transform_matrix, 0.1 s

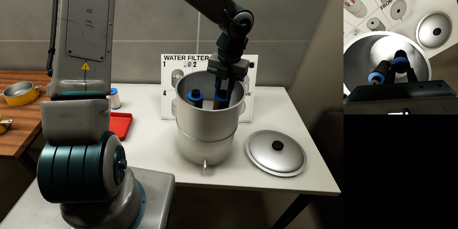R 462 -231 274, 0 0 -100, -35 -94 0, 28. Base. Camera -96 -194 679, 71 18 -68, 21 -98 -4
matrix: 0.935 -0.354 -0.003 0.462 -0.354 -0.935 0.000 -0.231 -0.002 0.001 -1.000 0.274; gripper: 0.028
base: 0.000 0.000 0.000

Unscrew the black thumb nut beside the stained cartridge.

matrix: 1.000 0.023 -0.003 0.463 0.023 -1.000 -0.001 -0.231 -0.003 0.001 -1.000 0.275; gripper: 0.020
